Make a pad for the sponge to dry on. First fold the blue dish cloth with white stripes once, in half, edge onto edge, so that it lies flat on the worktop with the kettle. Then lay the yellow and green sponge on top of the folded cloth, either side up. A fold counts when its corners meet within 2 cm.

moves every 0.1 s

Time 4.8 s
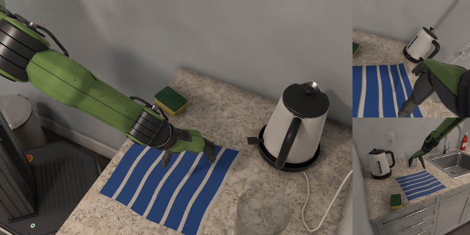C551 R504707385500600500596500530096t515488623i521606624m504606625r487607622e429608376

hold
R500497500
R500490500e500490500
R500482500e500483500
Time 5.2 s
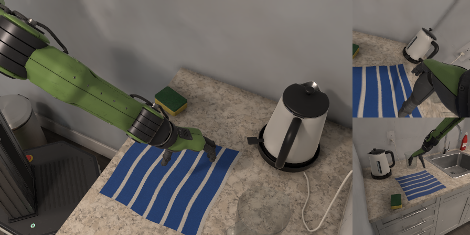C551 R505705385500600500596500530096t515488623i521606624m504606625r487607622e429607376

R499476501e499479499
R499476501e499478499
R499480500e500479500
R499488500e501486500
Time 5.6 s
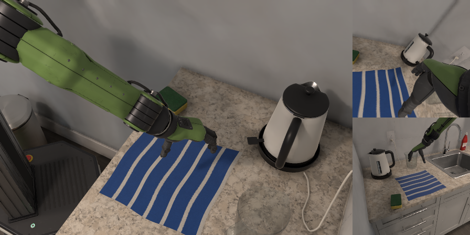C551 R504695385500600500596500530096t515488623i521606624m504606625r487607622e429597376

hold
hold
hold
hold
hold
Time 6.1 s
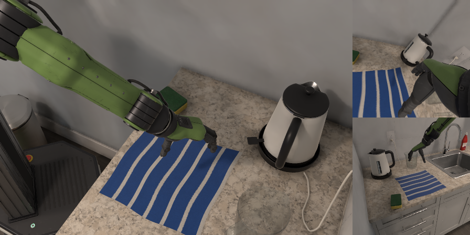C551 R504694385500600500596500530096t515488623i521606624m504606625r487607622e429596376

hold
Ri498500500m500488501r500494501
Ri496500500m500457488r500467498
Ri495500500m502441464r502438474
Rm502456455r502445453
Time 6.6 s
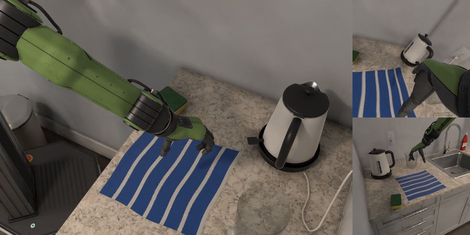C551 R504694385500600500596500530081t515488623i517606624m504563613r486570618e429596376

Ri498500500m502480465r504470450
Rr502493472
Rm500498493
Rm500500495r500500495
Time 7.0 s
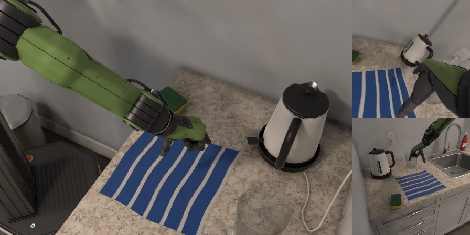C551 R504694385500600500596500530072t515488623i516605624m506544578r490540570e429596376

R499500498501502499500t500502501i500498501
R497500495503505497500t500511503i500489503m500500497r500500497
R495501491505509495500t500505501i500496501m500499500r500500499
R493502488507512493500t500503501i500496501
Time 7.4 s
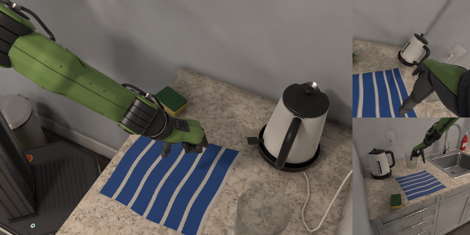C551 R504695383504600504597495522061t515495625i516598626m506544573r490540566e425598372

R493502487508513492500t500511502i500488502m500500499r500500498
R493504487508514492500t500503500i500497500m500501500r499500500
R494505488507514491500t500511502i500489502m500500499r500500499
R495505490506515491500t500494498i500506498m500500501r500500501
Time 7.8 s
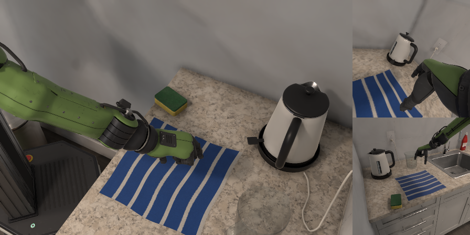C551 R501696378519597513598481500052t515501626i516592627m506544574r490540565e413607362

R496505490505515491500t500498498i500501498
R497505490504515491500t500501498i500504498
R497506490504516492500t500508499i500498499
R498507490503517493500t500504500i500494500
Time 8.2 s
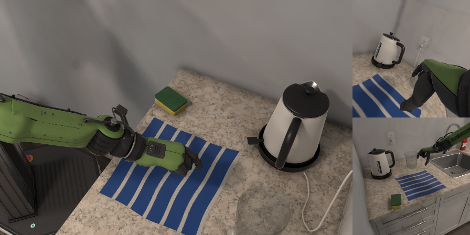C551 R501698374532594514593471479052t515501624i516593625m506544574r490540566e402620357

R498508489501517493500t500505500
R499508489500517494500t499505500i499494500
R499509489500517495500i499494500
R499510488500518497500t500504500i500495500
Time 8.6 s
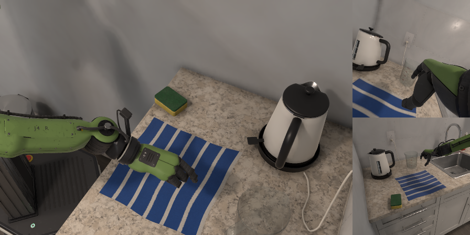C551 R500701369543590505582463456042t515508624i515586625m506544574r490540566e395637358

R500511488499519499500t500504500i500495500
R502512488499518501500t500504500i500495500
R503514488499518504500t500509500i500495500
R503515488499517506500t500503500i500495500
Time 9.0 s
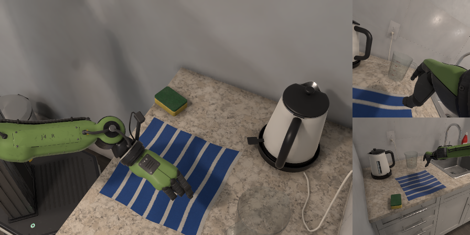C551 R500708362542590491565463433032t515514624i515579625m506544574r490540566e393656366

R504515488500516507500t500509500i500495500
R506515487501516509500t500503500i500495500
R508516488502515511500t500504500i500495500
R509517489504514511500t500504500i500495500
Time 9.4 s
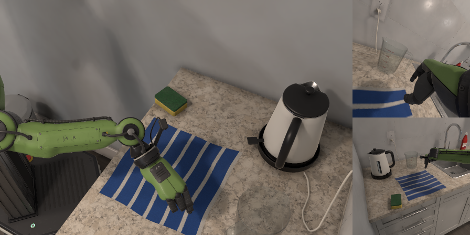C551 R503716357526595484551473419023t515520624i515573625m506543574r490540566e403668378

R510516489505512511500t501508499i501492499m500500499
R510514489506510510500t500502500i500498500m501500500
R510511490506508509500t501507499i501492499
R509510491506507508500t500498500i499502500m500500501
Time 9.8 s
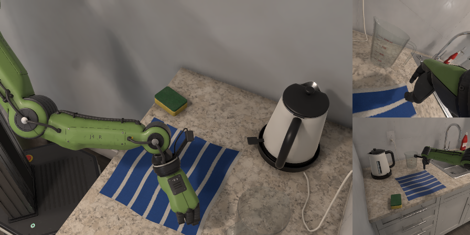C551 R507723353509599490541488410015t515525624i516568625m507543574r490540566e418668390

R507508492507506506500i499502500
R505507493506505504500
R503506495505504503500
R501504496505503502500
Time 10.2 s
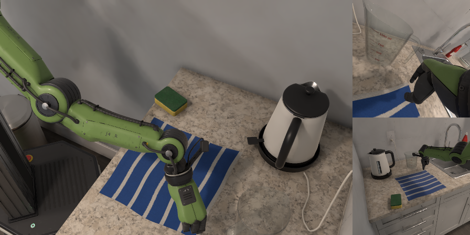C551 R509726350501600500534500406018t515524624i515569625m506543574r490540566e430661396

R500502498503502501500
hold
hold
hold
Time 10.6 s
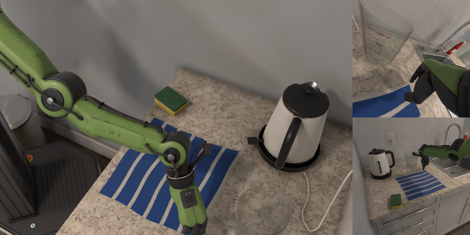C551 R509727350500600502533502405018t515524624i515569625m506543574r490540566e433659397

hold
R498508501500499499500
R497516502499498497500
R497517502499498496500
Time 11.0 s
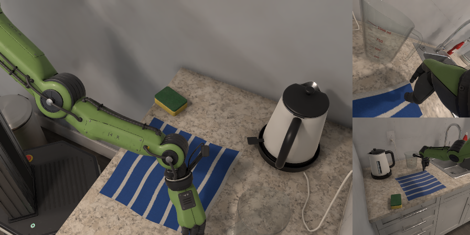C551 R509730350501600502534501406018t515524624i515569625m506543574r490540566e431661397

R499512501500498497500
R500506500
R500502500
R500502501500500499500
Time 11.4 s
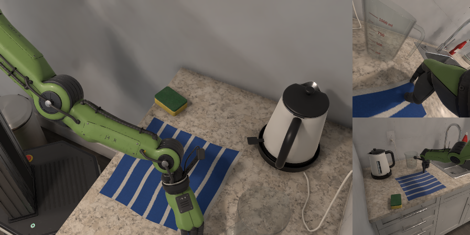C551 R509733350504600501535500406018t515523624i515569625m506543574r490540566e431662397

hold
Ri500501501
Rt500500501
R500502500
R499503500t500504500i500498500
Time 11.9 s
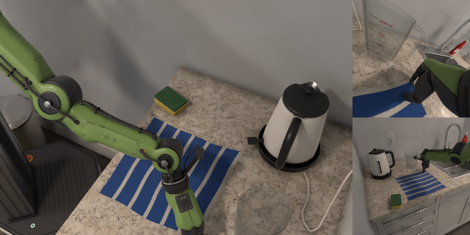C551 R509733350505600501535499406018t515524624i515569626m506543574r490540566e430663397

R499504501t501506499i501494499m500500499
R499504502t501511497i501488497m500500497r500500497
R498504503t501514496i502484496
R498503503500500501500m500500497r500500497
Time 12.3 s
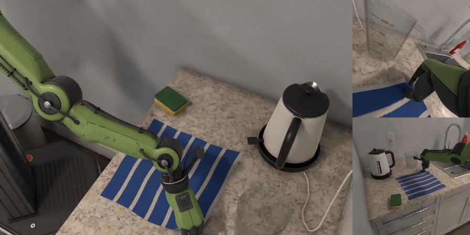C551 R509734351505600501535499406002t516533622i516558623m506543572r490540564e430663397

R498502503m500500497r500500497
R498501503t500504500i500497500m500500497
R498501503m500500497r500500497
R498501503500500501500t500505500i500496499m500500497r500500497
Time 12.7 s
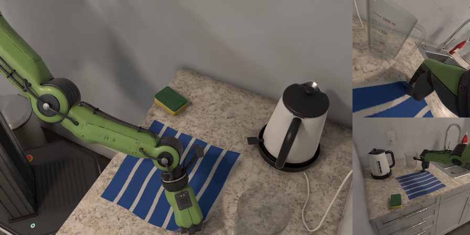C551 R508734352505600501535499406000t516539622i517554623m506543568r490540560e429664397

R497502503t500506499i501494498m500500497
R498502503t500507498i501493498m500500497r500501497
Rm500500497
Ri501492497m500501498
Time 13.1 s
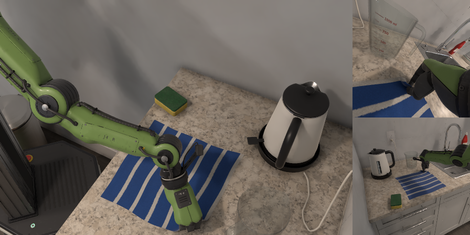C551 R508734353504600501535499406000t516539622i517554623m507544565r490541557e428665397

R499503501t501508498m500501498r500501499
Rr500502499
hold
Ri502491497
R499501501
R497494504498499502500
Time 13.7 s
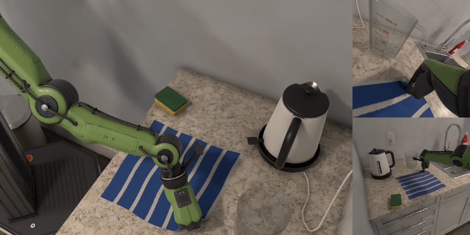C551 R508734353504600501535499406000t516540623i517554624m507545563r490543556e428665397

R495487508496497504500
R493482512495495504500t500509497i501490497
R490482516495493504500
R487486519495492503500
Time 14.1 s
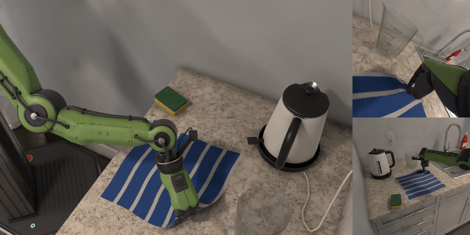C551 R504727358499600494542495409000t516539623i517553624m507545563r490543556e420669393

R486491522495490501500t500510497i501490496
R484496525496488500500
R481499528496487500500
R479500530497486499500t501511496i502489496
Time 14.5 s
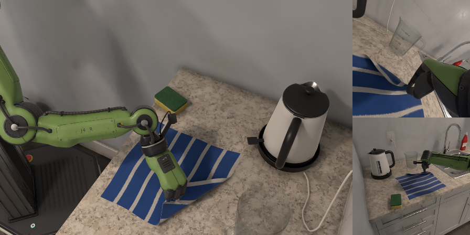C551 R496724370500599485559488420000t516539623i516553624m507545563r490543556e408674388

R478501532498486499500
R479502533500486499500
R479502534500486499500
R479502534501486500500
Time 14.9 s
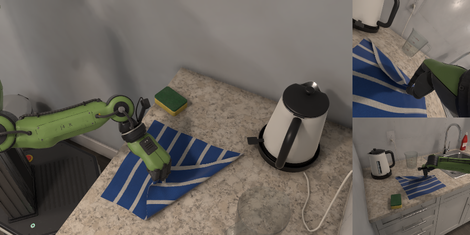C551 R486724384505599484574486435000t516539623i517553625m507545563r490543556e395676383

R478502533501486500500
R479502531502488500500
R481502528503490500500
R482502523502491501500
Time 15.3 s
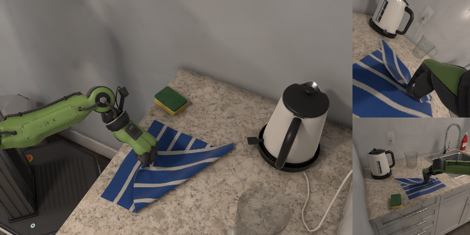C551 R477724396508599488585487448000t516539623i517553625m507545563r490543556e386677381

R482502517501493501500
R482503509500493501500
R482504502499493500500
R484504495499492500500
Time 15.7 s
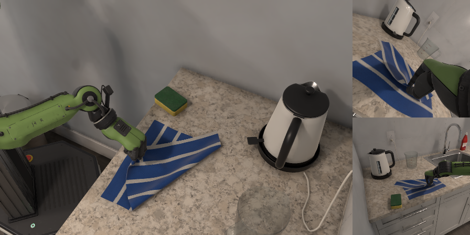C551 R470725399508599488589487457000t516539623i517553625m507545563r490543556e379674377

R486503490498491499500
R488503486498490500500
R490503485497490500500
R491503485497490501500
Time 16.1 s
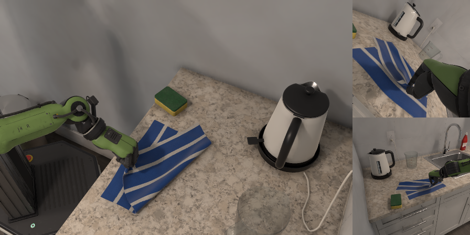C551 R465726392511598485595485472000t516539623i517553625m507545563r490543556e376662367

R491502484497489502500
R491502484497489503500
R491502484497489504500
R491502484496489506500
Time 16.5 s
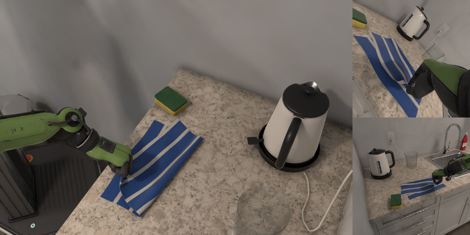C551 R461727386510598483598488487000t516539623i517553625m507545563r490543556e381645358

R491502484496489507500e521461490
R492502485496490507500e524463494
R493501488495491507500
R496501493497495505500
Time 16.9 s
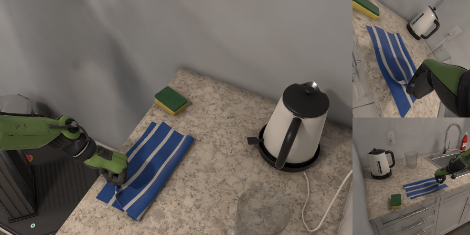C551 R458728379503597477600498504000t516539623i517553625m507545563r490543556e390630355

hold
hold
hold
R500500500499500500500
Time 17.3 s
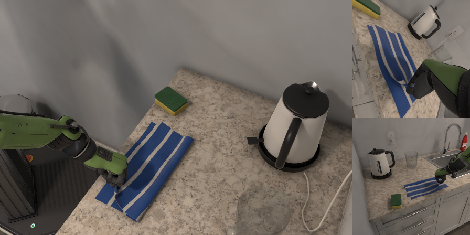C551 R457728379502597477600499505000t516539623i517553625m507545563r490543556e392628355

R498500499498500500500
R495500497497501501500
R492500493495502502500
R489500491493502503500
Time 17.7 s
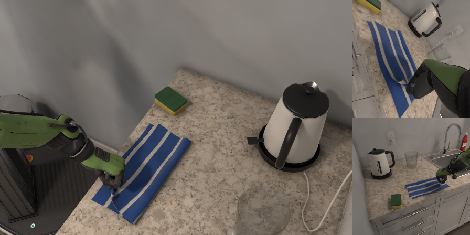C551 R455728376500596471600501503000t516539623i517553625m507545563r490543556e392627355

R490500492494502502500
hold
hold
hold
hold
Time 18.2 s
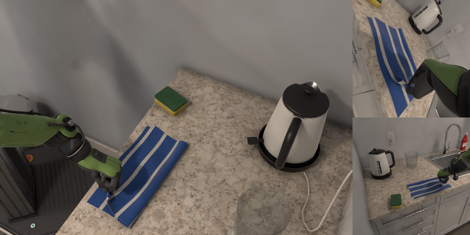C551 R453728375498594467600502501000t516539623i517553625m507545563r490543556e393626355

R496500491496502501500
R492500484493503502500
R494500488495502501500
hold
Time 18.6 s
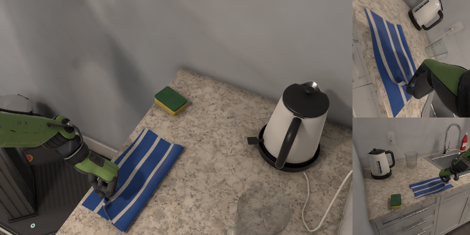C551 R451728370495592461600504498000t516539623i517553625m507545563r490543556e394625355

hold
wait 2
R499500500500500500500t500507498i501493497m500500501r500500501
Rt499489502i499511502m500499505r500498504
Rt499469502i498532502m500499510r500499505
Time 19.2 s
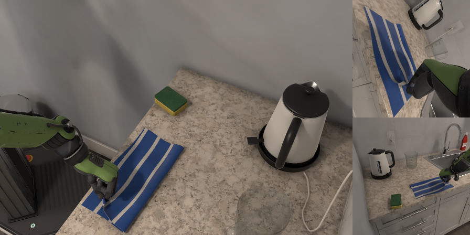C551 R450729370495592461600504498000t516538623i516554625m507544564r490543557e394625355

Rt499462501i498538501m500500506r500497507
Rm500500503r500498507
Ri500512498m500500503r500499505
hold
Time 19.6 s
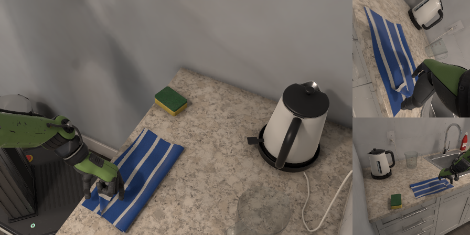C551 R450729370495592461600504498051t515502625i514592626m507544571r490540565e394625355

hold
R501500501501500500500
R501501502504502500500
R501503502507504500500
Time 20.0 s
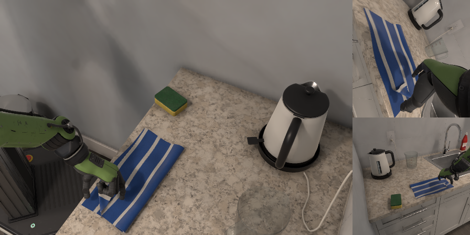C551 R451729370495593462600504498053t515500624i515592625m507543574r490540566e396624356

R500504502509505501500
R496505502507507501500
R489505503504508501500
R482503503501508501500
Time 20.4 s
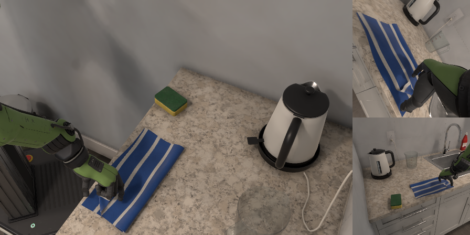C551 R449731371491596473599506489053t515500624i515592625m507543574r490540566e402620357

R476501501498508501500
R473500500496508501500
R472499500496508501500e481509495
R473499500496507501500e480509495
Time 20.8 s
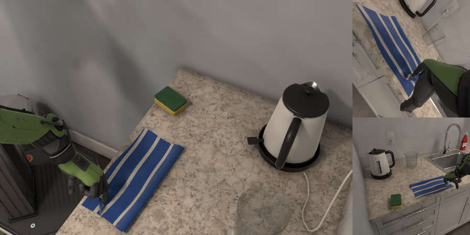C551 R438731372487595471597506475053t515500624i515592625m507543574r490540566e397622356

R473498500496507501500e484507497
R476493500494506501500
R483485501490503501500
R495477506488499500500
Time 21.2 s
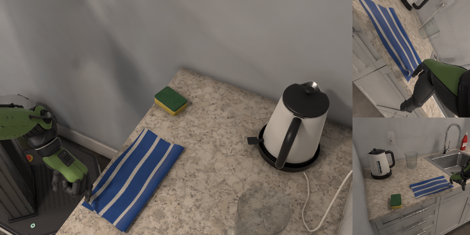C551 R428728372483591463594504467053t515500624i515592625m507543574r490540566e394624355

R506471513489494499500
R514472518492491499500
R519479520496490499500
R516487515499492499500
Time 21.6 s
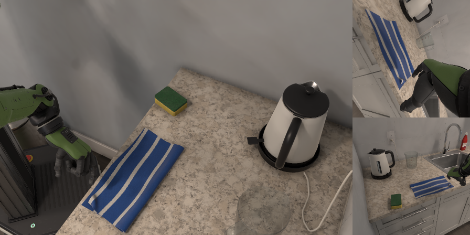C551 R433716378489586451597499478053t515500624i515592625m507543574r490540566e400621357

R508495507
hold
hold
hold
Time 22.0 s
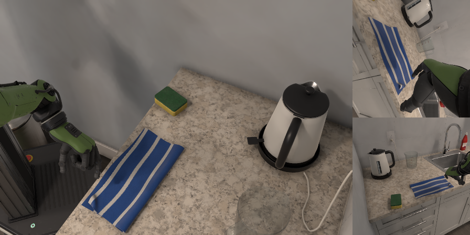C551 R435715380491587451598499481053t515500624i515592625m507543574r490540566e402620357

R498508496503502500500
R496517492506504501500e486507496
R495523490509506501500e488506496
R493525490511507501500e492504498
